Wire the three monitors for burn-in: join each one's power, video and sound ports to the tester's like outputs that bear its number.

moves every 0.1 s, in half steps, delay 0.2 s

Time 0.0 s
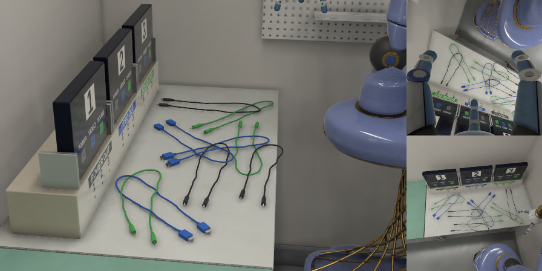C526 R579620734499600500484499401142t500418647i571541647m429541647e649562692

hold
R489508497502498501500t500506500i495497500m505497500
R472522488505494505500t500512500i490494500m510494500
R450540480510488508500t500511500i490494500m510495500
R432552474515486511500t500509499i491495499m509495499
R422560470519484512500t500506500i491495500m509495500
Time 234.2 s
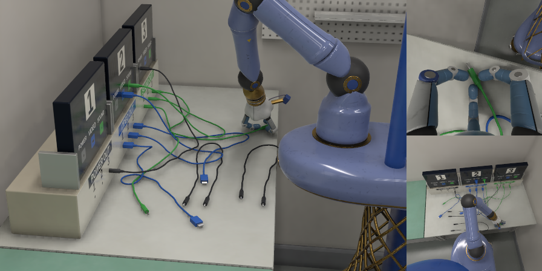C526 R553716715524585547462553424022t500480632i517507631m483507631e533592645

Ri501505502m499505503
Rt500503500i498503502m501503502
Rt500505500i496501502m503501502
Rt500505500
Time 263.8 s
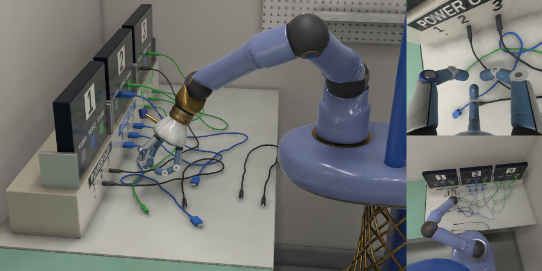C526 R470697606452585479561549563023t500480633i517510633m483509632e558601582

R531506507499464488500
R530504505498464490500
R529504507496462491500
R529506509496462491500e470504522
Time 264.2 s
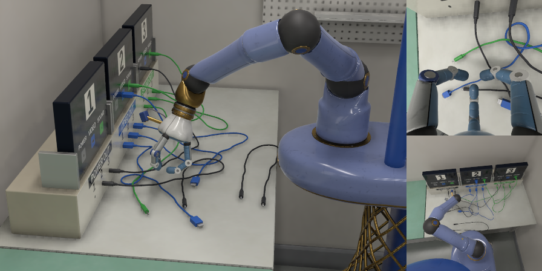C526 R477698607467589469546544577023t500480633i517510633m483509632e554599586

R529508507494464491500e472508519
R530510505492464494500e470510522
R528514503490464494500
R525516502488464495500
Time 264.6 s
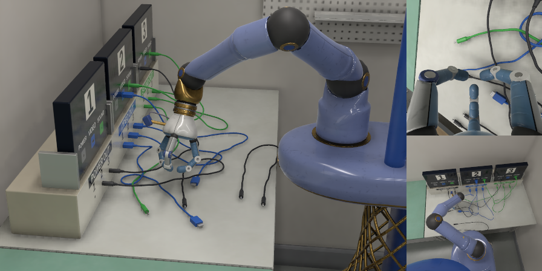C526 R484699608482590459526544586023t500480633i517510633m483509632e549600590

R520520499489466497500
R514522497489470499500
R509522496491480498500
R505520495496488499500
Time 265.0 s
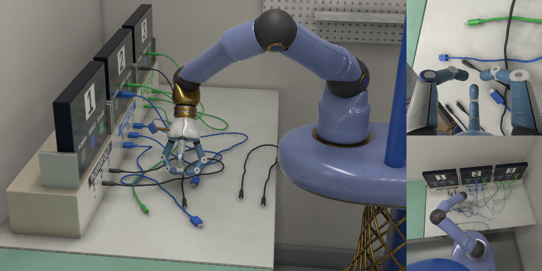C526 R490703608498586449502551586023t500480633i517510633m483509632e540603596

R503512495
hold
R500500500
hold
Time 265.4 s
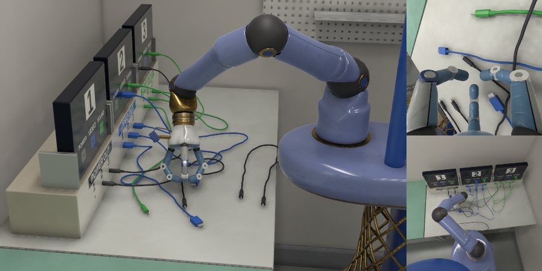C526 R491707607503585447495553584023t500480633i517510633m483509632e538605597

R500502500
R501510496e497512495
R500522494500500498500e494520491
R501534489e490526492
R501540489
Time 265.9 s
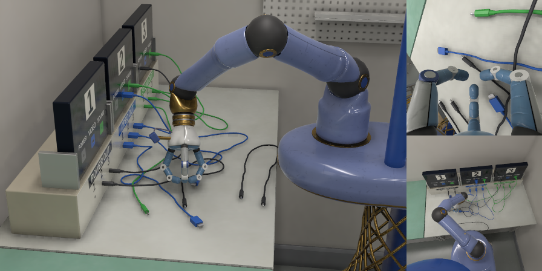C526 R491708606503585447495553584023t500480633i517510633m483509632e538606597

R502532493
R503518497
R509506496500498500500
R517504494500494500500
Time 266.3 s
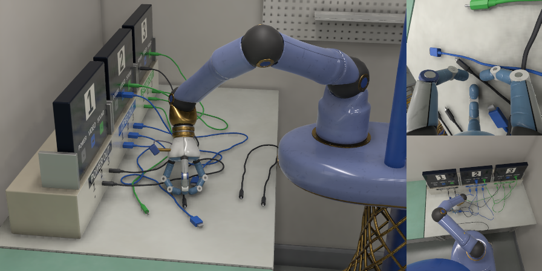C526 R491715605504584447496554584023t500480633i517510633m483509632e536611595

R526502489500490500500i500502501m499501501
R532500488500490500500m499502501
R533500485500488500500
R533502485500488498500i499503500e515498484
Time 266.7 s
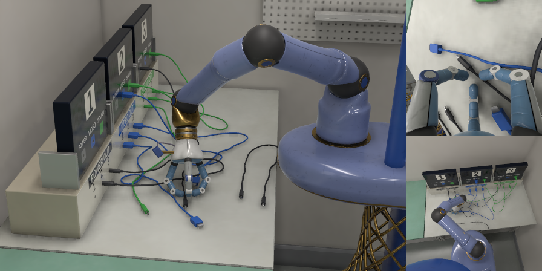C526 R495715603505585447492553584023t500480633i518508632m484509632e537610595

R532502486500490498500m498502501e513500484
R526500489500492500500
R513492495i500502501
R502482500500498498500
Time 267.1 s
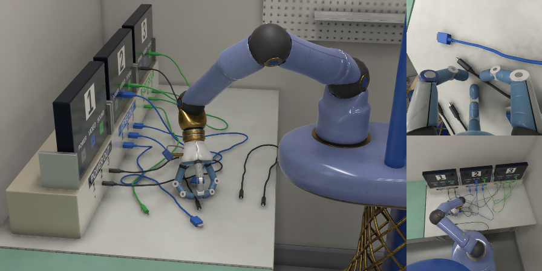C526 R501715601509585447486553583023t500480633i517510632m483510632e540609592

R496474501i501499500
R498474500m501499500
R500484500
hold
